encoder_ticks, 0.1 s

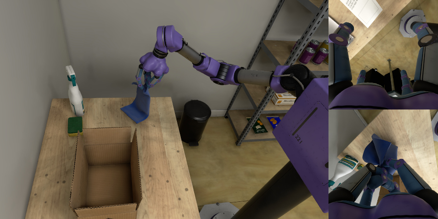R joints 31 50 99 112 -145 -31, 594 -516 193, 26 3 -96, -12 99 0, 0, tips 0 23 142, 9 -1 177, 0 -25 101, -15 1 181. L joints -1 137 118 -70 81 -93, 444 406 299, 0 0 -100, 0 -100 0, 195, tips 0 110 179, 110 0 179, 0 -110 179, -110 0 179. Camera 781 300 940, -24 -64 -73, -97 21 13
2404,2616,3169,3319,398,1691,0,0,23,142,9,-1,177,0,-25,101,-15,1,181,2032,3606,3388,1249,2973,986,195,0,110,179,110,0,179,0,-110,179,-110,0,179

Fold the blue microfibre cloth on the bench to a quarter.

2367,2622,3165,3311,418,1655,0,0,28,136,5,0,176,0,-25,109,-7,0,177,2031,3608,3387,1250,2973,986,195,0,110,179,110,0,179,0,-110,179,-110,0,179
